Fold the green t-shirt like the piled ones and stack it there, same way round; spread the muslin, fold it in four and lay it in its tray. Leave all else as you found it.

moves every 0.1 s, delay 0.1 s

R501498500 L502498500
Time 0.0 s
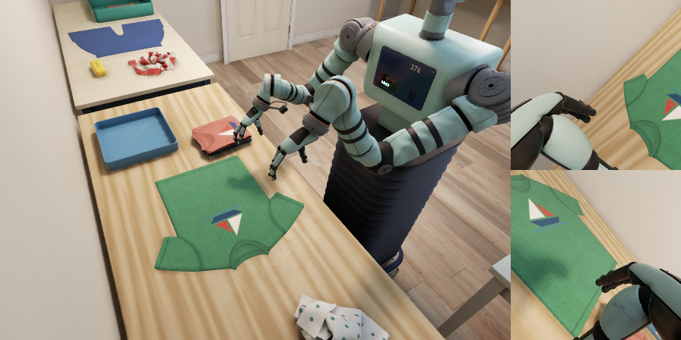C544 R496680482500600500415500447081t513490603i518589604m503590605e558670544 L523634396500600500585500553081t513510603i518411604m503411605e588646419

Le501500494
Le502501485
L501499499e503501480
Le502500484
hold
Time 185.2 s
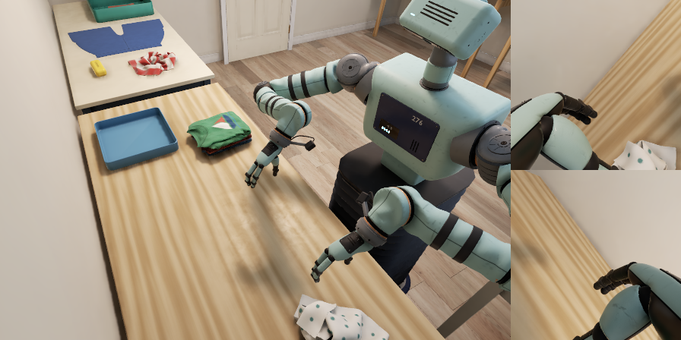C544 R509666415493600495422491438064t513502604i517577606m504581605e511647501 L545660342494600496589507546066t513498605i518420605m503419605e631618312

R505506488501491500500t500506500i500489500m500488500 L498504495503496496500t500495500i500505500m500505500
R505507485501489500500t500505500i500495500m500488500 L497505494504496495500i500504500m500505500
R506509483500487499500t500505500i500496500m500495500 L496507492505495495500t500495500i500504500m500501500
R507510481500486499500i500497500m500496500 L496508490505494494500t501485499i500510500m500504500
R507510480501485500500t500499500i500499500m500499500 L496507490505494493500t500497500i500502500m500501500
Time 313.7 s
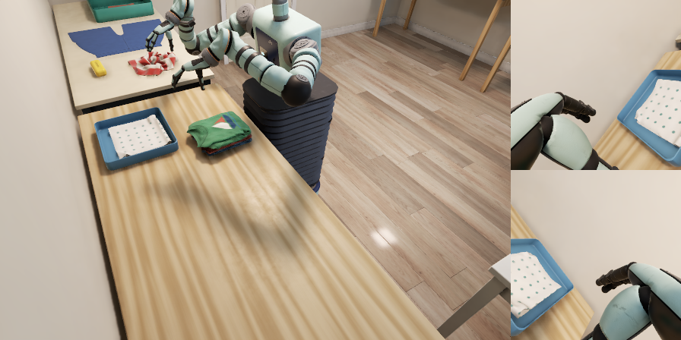C544 R402639576481597483426474438081t512489603i518589604m503589605e424662642 L443639501475597493593526528081t512510603i518411604m503411605e532620465

hold
hold
hold
hold
hold
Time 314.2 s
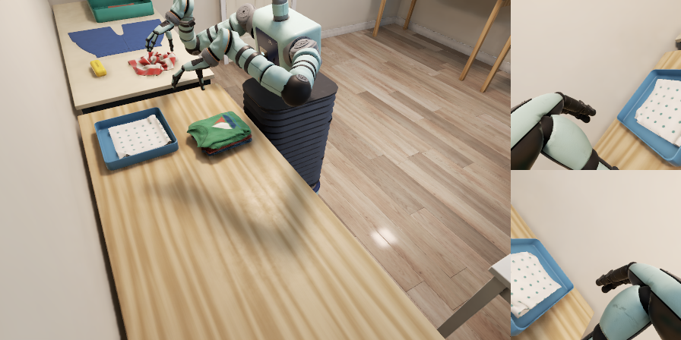C544 R402639576481597483426474438081t512489603i518589604m503589605e424662642 L443639501475597493593526528081t512510603i518411604m503411605e532620465

hold
hold
hold
hold
hold
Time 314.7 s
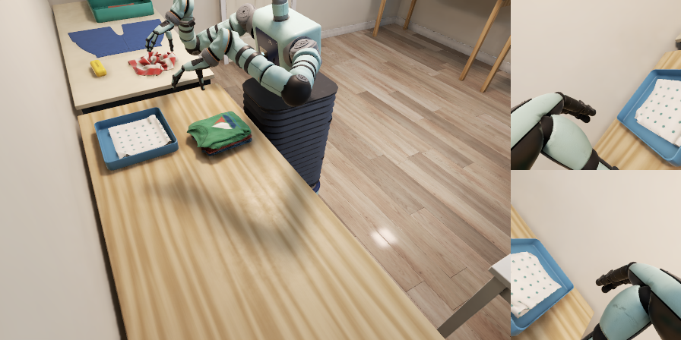C544 R402639576481597483426474438081t512489603i518589604m503589605e424662642 L443639501475597493593526528081t512510603i518411604m503411605e532620465

done
